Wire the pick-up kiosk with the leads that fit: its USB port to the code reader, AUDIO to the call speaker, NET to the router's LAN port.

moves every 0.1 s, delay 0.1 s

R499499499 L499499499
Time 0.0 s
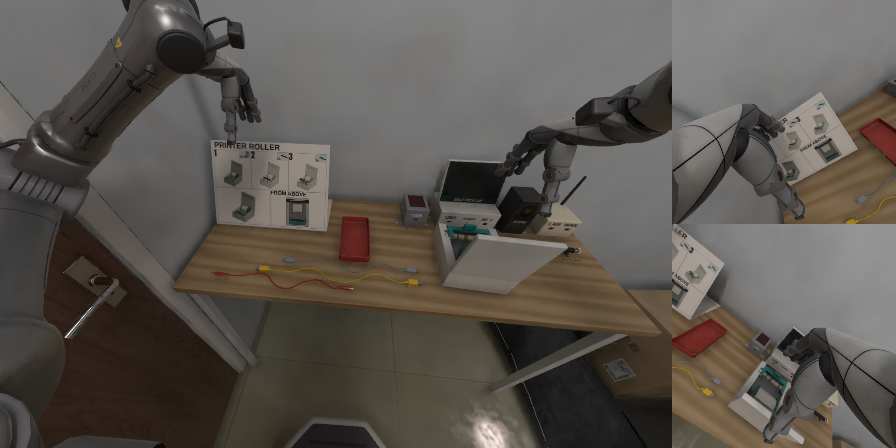C543 R580557337500600500506500600104t509490633i525612635m507613635r489613631e644541268 L448544379500600500493500400104t509510633i525388635m506387635r489387631e381547323 E503544

Ri499500500m500498500
Ri497500500m499479498r500489501
Ri494500500m498453484r499455493
Ri493500499m500442458r499437468
Rm501460454r500448443
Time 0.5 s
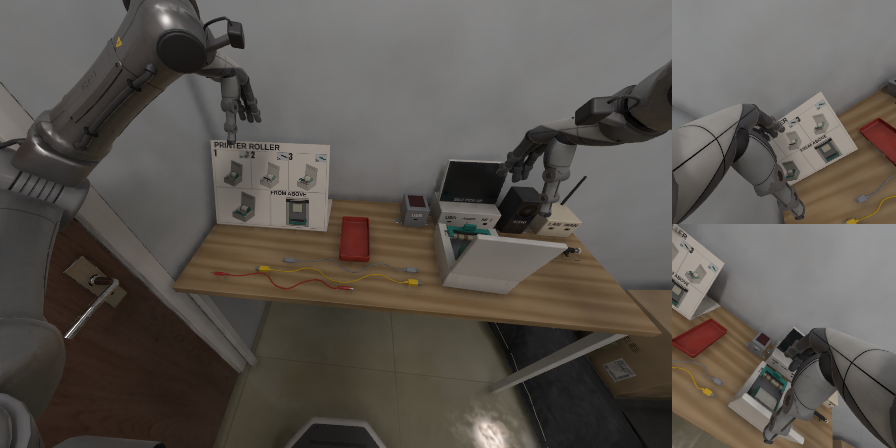C543 R580557337500600499506501600081t509490633i519612635m505563616r488566622e644541268 L448544379500600500493500400104t509510633i525388635m506387635r489387631e381547323 E503544

Rm502484468r500477450
Rr501495478
Rm500499493r501500493
hold
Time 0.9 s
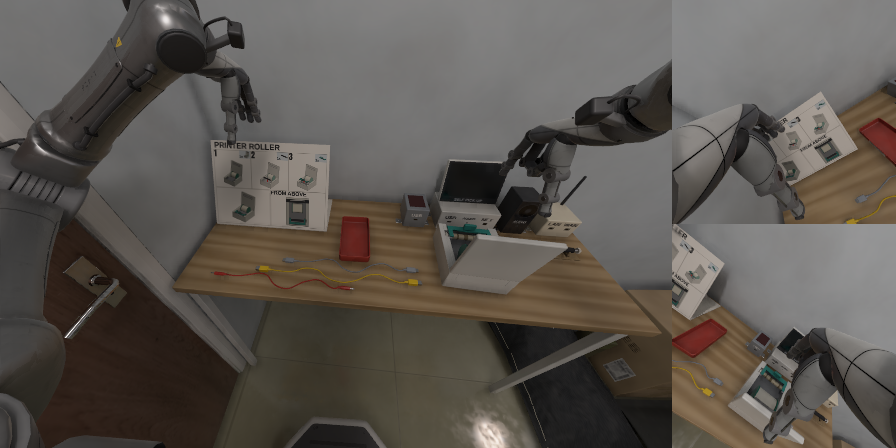C543 R580557337500600499506501600074t509490633i517612634m507547583r489543574e644541268 L448544379500600500493500400104t509510633i525388635m506387635r489387631e381547323 E503544

Rm500500497
Li498500500m500509500r500503500
Li496500500m499532493r499526500
Li493500500m499556471r499558482
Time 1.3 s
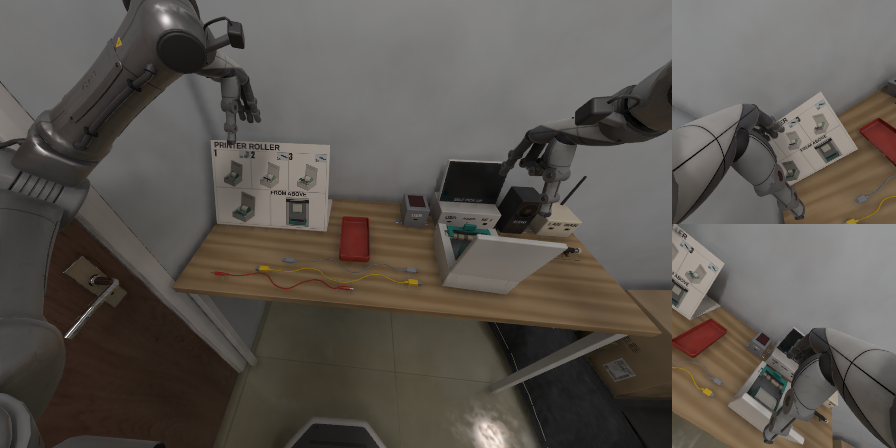C543 R580557337500600499506501600074t509490633i517612634m507547581r489543572e644541268 L448544379500600500493500400100t509510633i523387635m506401634r488395632e381547323 E503544

Li494500500m500550453r500562454
Lm501529456r501537446
Lm501509475r502512464
Lm501502490r501502487
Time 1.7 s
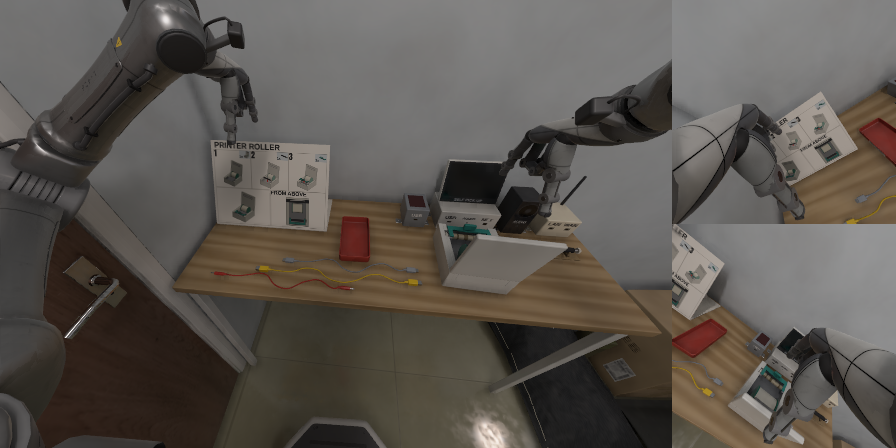C543 R580557337500600499506501600074t509490633i517612634m507547581r489543572e644541268 L448544379500600500493500400074t509510633i517388634m506452583r489456578e381547323 E503544

Li499500500r501500494
Lm500500499r500499496
hold
hold
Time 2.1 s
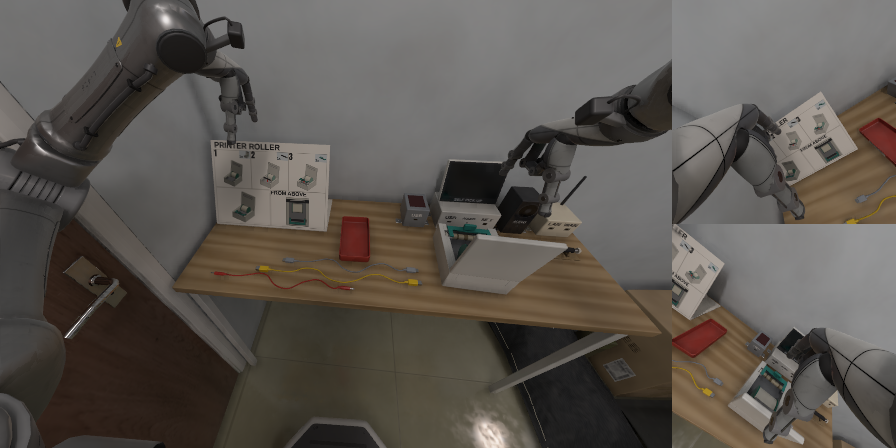C543 R580557337500600499506501600074t509490633i517612634m507547581r489543572e644541268 L448544379500600500493500400074t509510633i516388634m507453580r489456572e381547323 E503544

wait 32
R498499498500500501500
R494500498500500504500
R488502497499501508500e500501500
R481503495497502513500e500499499
R473502494495503519500e500499499
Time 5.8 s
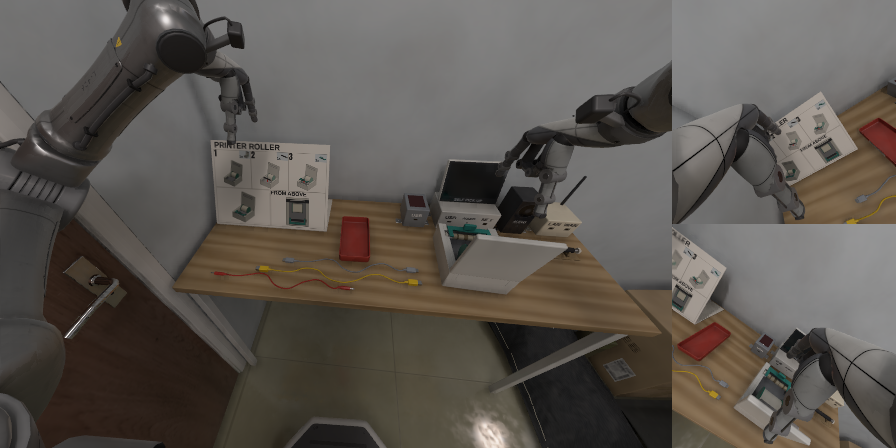C543 R576558337492600498507502600074t509490633i517612634m507547581r489543572e644541267 L448544379500600500493500400074t509510633i516388634m507453580r489456572e381548323 E503544

R466501492493505525500e501501498
R461498491490508530500e501501498
R458493490487511536500e502501494
R457486491483514541500e502503494
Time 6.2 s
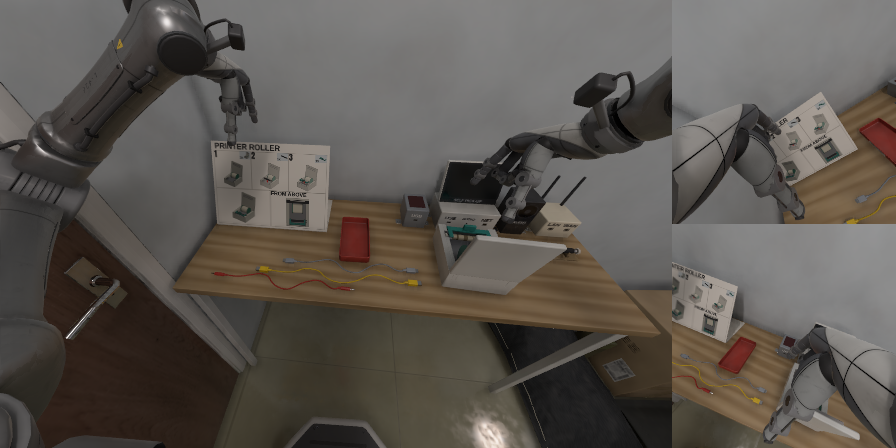C543 R560558333455589490513518598074t509490633i517612634m507547581r489543572e645541266 L448544379500600500493500400074t509510633i516388634m507453580r489456572e381548323 E503544

R459476494477518545500e502500494
R464469500472522549500e502500493
R473462509466527553500e502502492
R486458522461531555500e503502491
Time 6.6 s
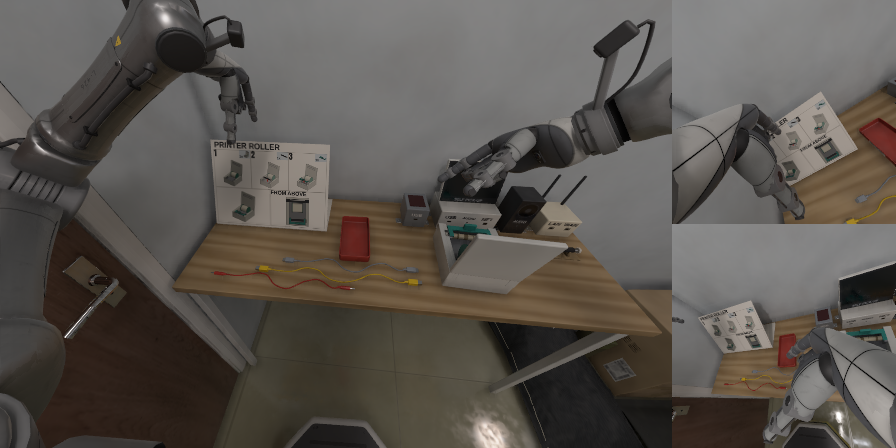C543 R541545333408537488513559580074t509490633i517612634m507547581r489543572e646540262 L448543379500600500493500400074t509510633i516388634m507453580r489456572e381547323 E503544

R502460536456534557500e503501491
R521467550451537560500e503502490
R542480561447540561500
R563501567445543562500e503502489
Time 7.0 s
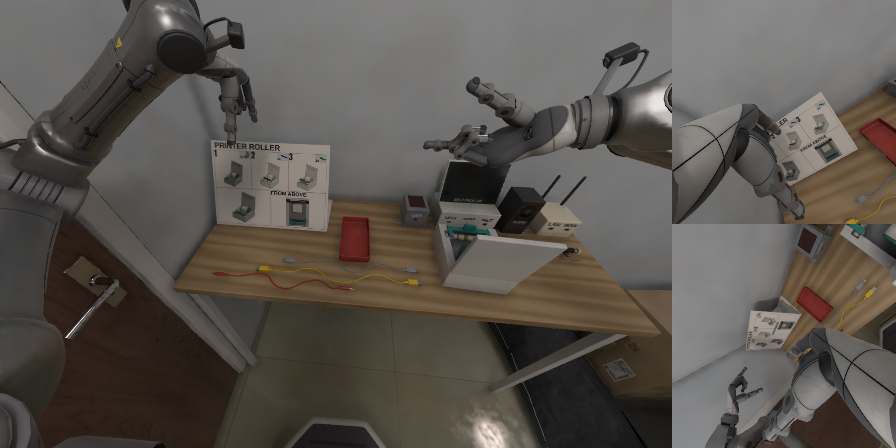C543 R545526352416464540473592527074t509490633i517612634m507547581r489543572e647539258 L448543379500600500493500400074t509510633i516388634m507453580r489456572e381547323 E503544

R580523566445546562500
R587529557450546563500
R575497544465541562500
R558468533476536560500
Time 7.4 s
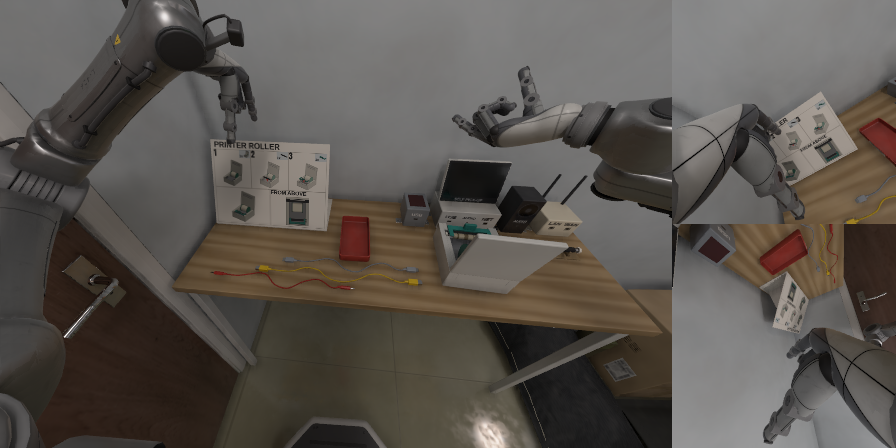C543 R582533381498476597411545509074t509490633i517612634m507547581r489543572e647539255 L448543379500600500493500400074t509510633i516388634m507453580r489456572e381547323 E503544

R546464523480532557500e496501518
R538476513480528555500
R529490505478525553500e495506520
R520501498477522549500
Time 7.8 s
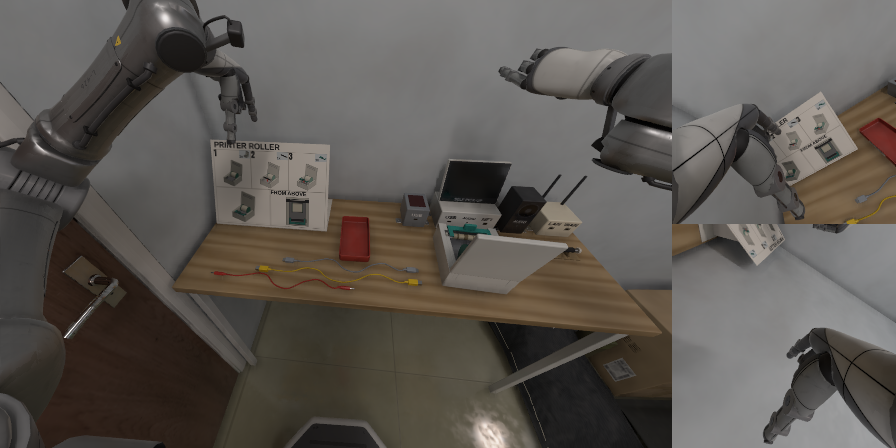C543 R604523390541525588415476546074t509490633i517612634m507547581r489543572e646538261 L448543379500600500493500400074t509510633i516388634m507453580r489456572e381547323 E503544

R516520492475522544500e496504514
R516536485472522539500
R514543480471522534500
R509541475472521529500
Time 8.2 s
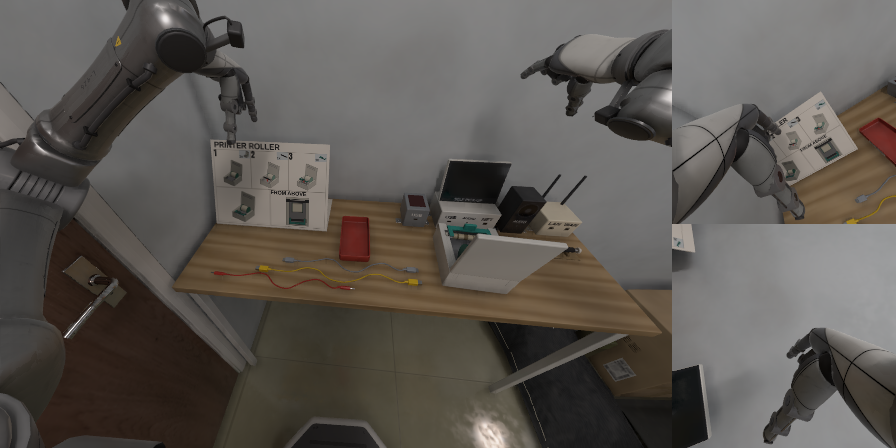C543 R611536384531577556458459581074t509490633i517612634m507547581r489543572e645538263 L448543379500600500493500400074t509510633i516388634m507453580r489456572e381547323 E503544

R505539473473519524500
R503535473476517520500e499502504
R502529475479515515500
R500523478482512511500
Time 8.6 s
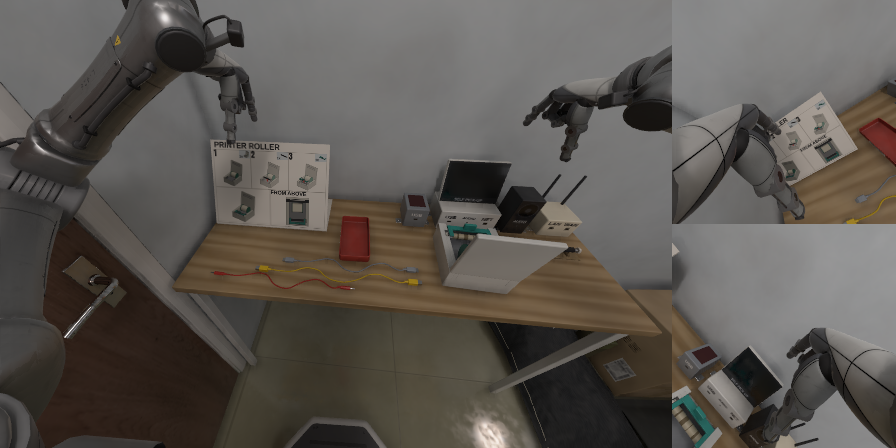C543 R612554372510598518493483598074t509490633i517612634m507547581r489543572e645537262 L448543379500600500493500400074t509510633i516388634m507453580r489456572e381547323 E503544

R499515482487509508500
R499509487491506505500
R499503493 L499499498
R499500497
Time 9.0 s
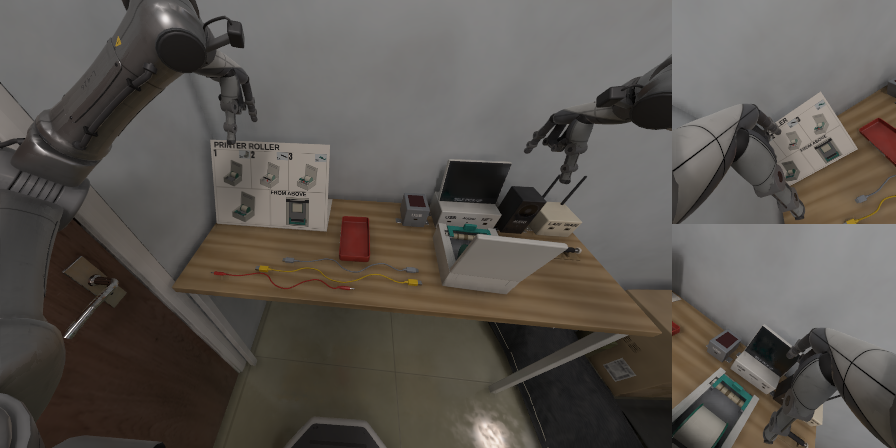C543 R612561365500600500506500600074t509490633i517612634m507547581r489543572e645537262 L448543379500600500493500400074t509510633i516388634m507453580r489456572e381547323 E503544

hold
R499499499500500500500
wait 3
R498498498
hold
R498498498
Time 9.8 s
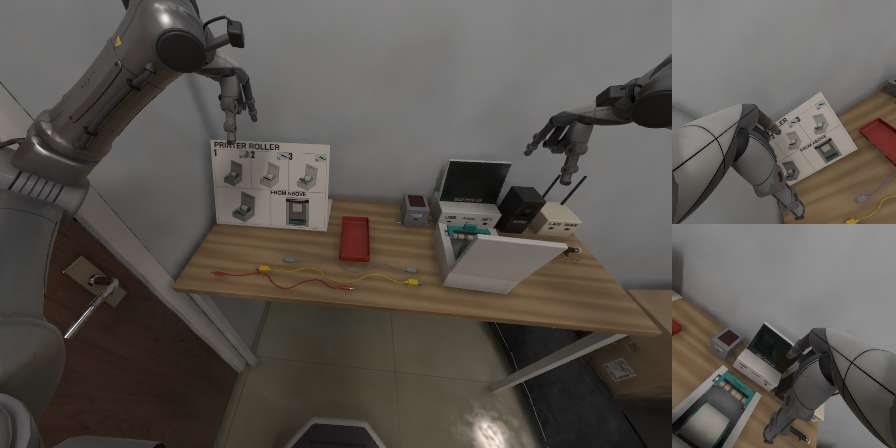C543 R611560365500600500506500600074t509490633i517612634m507547581r489543572e645536262 L448543379500600500493500400074t509510633i516388634m507453580r489456572e381547323 E503544

R499498498
hold
hold
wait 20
R501500499t500502501i499498501
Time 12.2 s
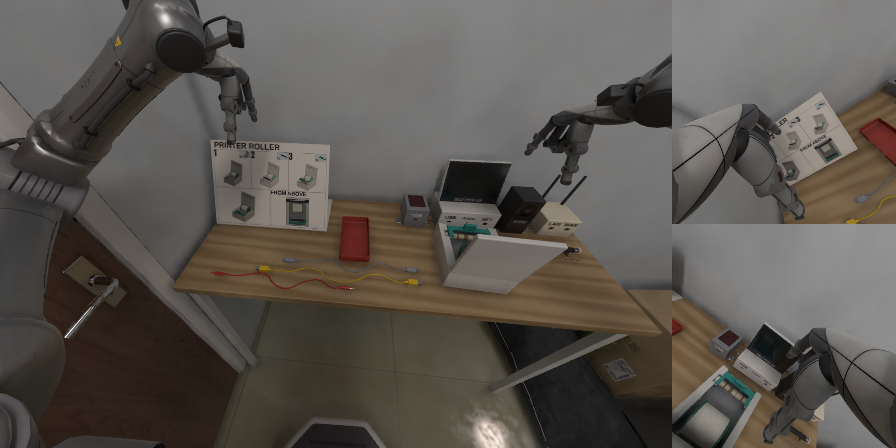C543 R611560365500600500506500600074t509490633i517612634m507547581r489543572e645536262 L448543379500600500493500400074t509510633i516388634m507453580r489456572e381547323 E503544

R510503501t501506501i500491502
R522507502t502509501i500487502
R534513504t502510500i500487500
R541519506i500490498
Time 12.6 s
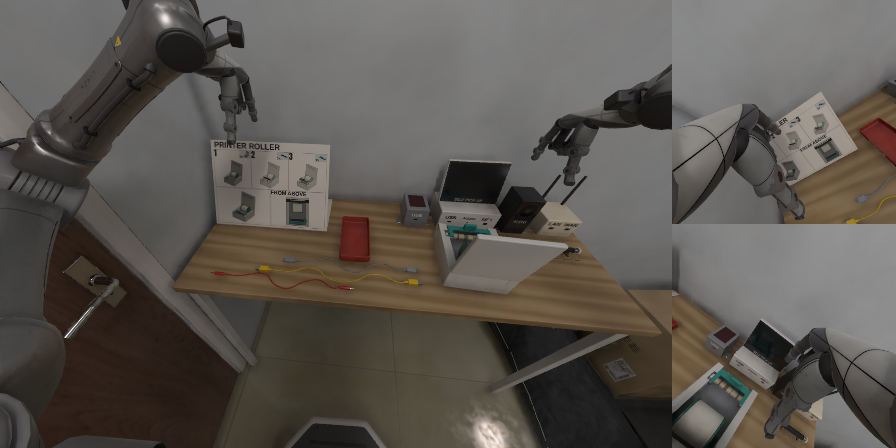C543 R620564366500600500506500600058t510499635i516599636m507547581r489543572e646537259 L448543379500600500493500400074t509510633i516388634m507453580r489456572e381547323 E503544

R541523506i500491495
R537526505t501502498i500491492
R531529503t501505499i500491490
R526531501t502509496i500491493
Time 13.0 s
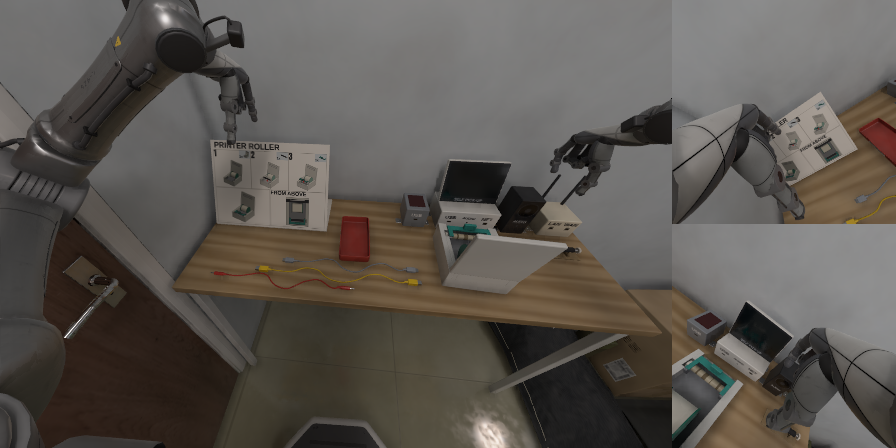C543 R636575368500600499506501600045t511505633i516585627m507547581r489543572e647540257 L448543379500600500493500400074t509510633i516388634m507453580r489456572e381547323 E503544

R522535500t502510493i500491496
R521540500t502510490i500496499
R519544500t502509492i500496500
R516544500t502510496i500498500
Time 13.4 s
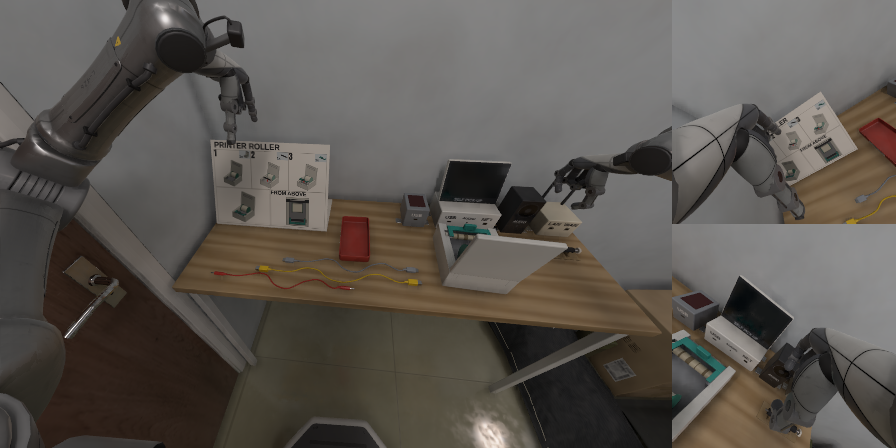C543 R646592369500600500506500600028t514518623i517578623m507547581r489543572e648546255 L448543379500600500493500400074t509510633i516388634m507453580r489456572e381547323 E503544

R510536500t499500503i500497499m500500499r500500499
R504525500t499505502i501491497m500500497r500501497
R500512500t500497499i500500501m500499500r500501500
Rt501501497i500502501m500500501r500500501
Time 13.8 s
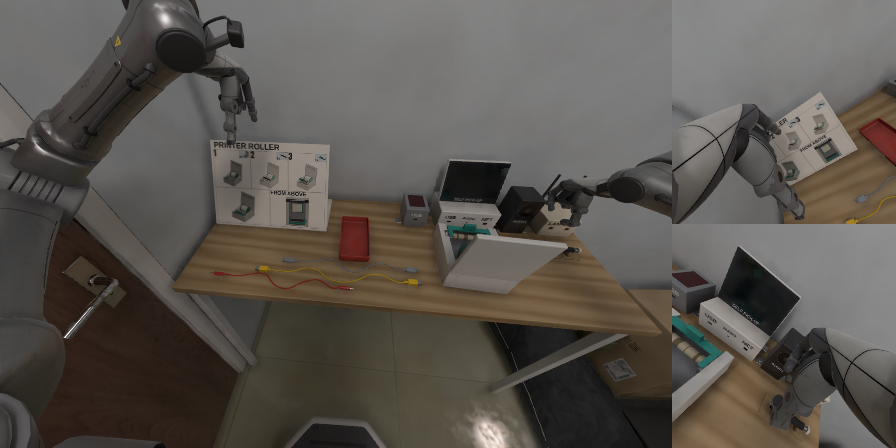C543 R649604369500600500506500600021t515522624i518572622m507547579r489544570e647552255 L448543379500600500493500400074t509510633i516388634m507453580r489456572e381547323 E503544

Rt500500498
Rt501504499
R498497499i500496499r500500499 L499501499t500496500i500505501
R489492499500500499500t500501500i500499500r501500500 L501506498500500501500t501493501i500508501e497497498
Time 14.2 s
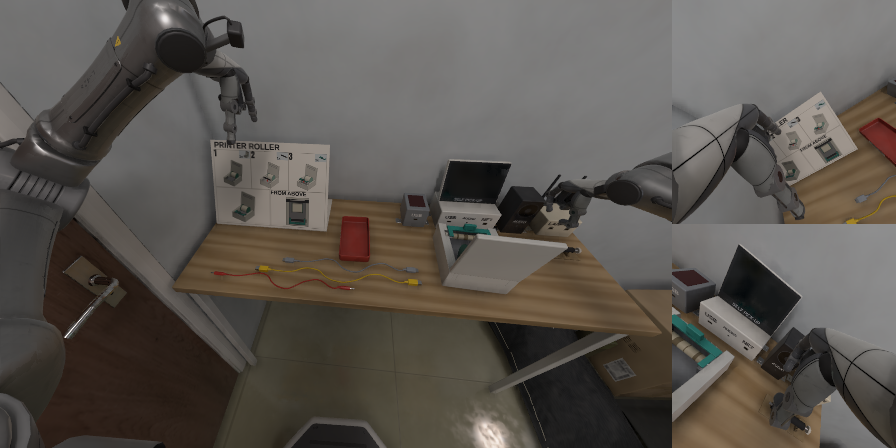C543 R649604369500600500506500600021t515524622i518575623m507547580r489543571e647552256 L448544379500600500493500400072t509509633i516389635m507453580r489456572e381547323 E503544

R478484500500500498500t500503500i500497500 L502512496500500502500t501491501i500510501e491492494
R467478499500500498500t501505500 L503519494501500503500t502490500i500510500e489490492
R460474498500500497500 L504525494501500504500t502490500i500510499e490490492
R456475498500500497500t500505499i501495499m500500499r499500499 L505529494500500504500t502490497i500510495e493492494
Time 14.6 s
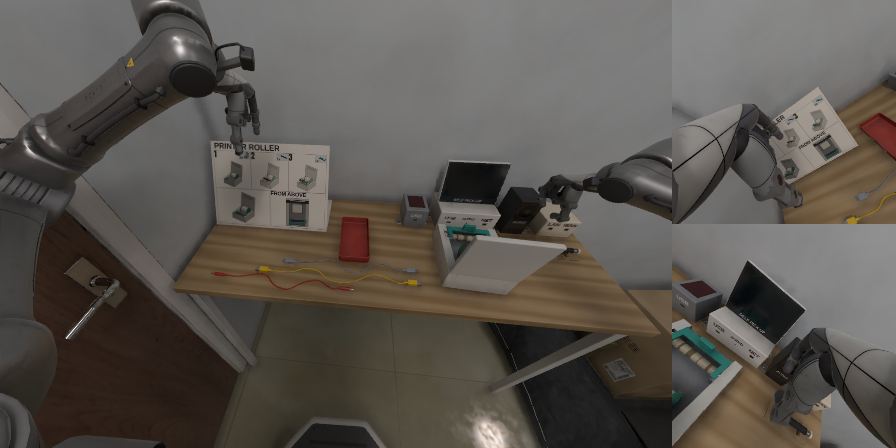C543 R637597370504600500506500600015t516528622i518572623m507547580r490543571e647550257 L450552377495600500493500400052t511496634i516404635m507453580r489456572e377545320 E503544

R502501499500500500500t501510497i502488496m500500497r499500497 L499499500500500500500t502491494i500510492
R520513500t501516495i503484493m500500496r500500497 Lt502490491i500510490
Rt501514496i502488495r500500497 L500501500t502491491i500510493
Rt500509498i501495498m500500497r500500497 Lt502490494i501509496
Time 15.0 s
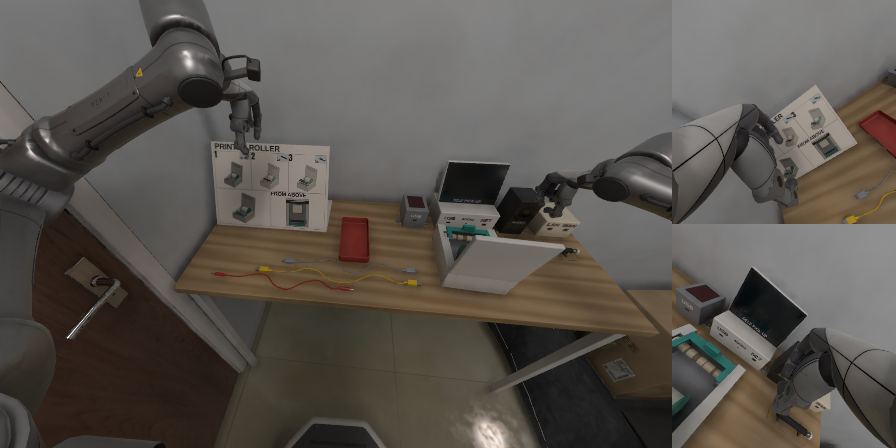C543 R637598370503600500506500600000t519543618i520557617m507547576r489543568e647550257 L450552377495600500493500400032t514483625i516418624m507453580r489456572e377545321 E503544

Rt499504500i500499501m500500497r500500497 Lt502491497i501510499
Rt498491504i498510506m500500502r500500504 Li501505500
Rt497487504i497513506m500501504 Lt501496500i501504500
Rt498487503i498513504 Lt500497500i500502500
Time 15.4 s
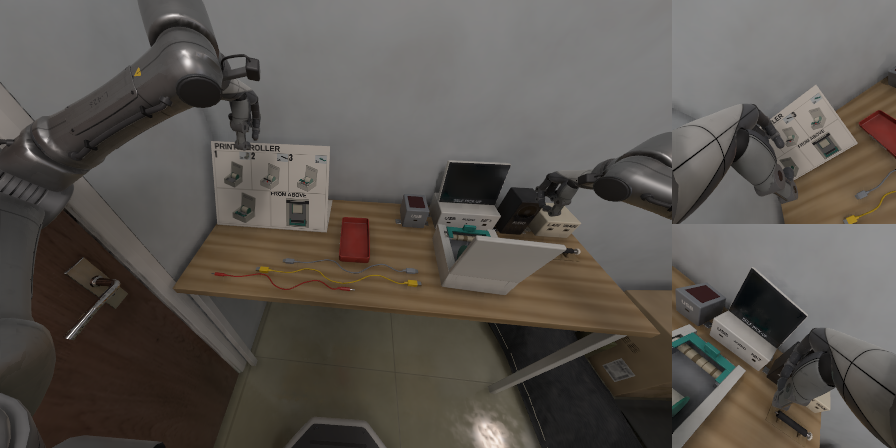C543 R638598370503600500506500600003t518537621i519565623m507547577r489543570e647550257 L450552377495600500493500400019t516475622i518426624m507453580r489456572e377545321 E503544

Rm500500502 Lt500501500i500503500
Rm500500502 Lt500498499i501507498m500500499r500500498
Lt500498500i500501500m500501500r500500499 E497500
Rm500500501 Lt500497500i500502500m500500501 E480500
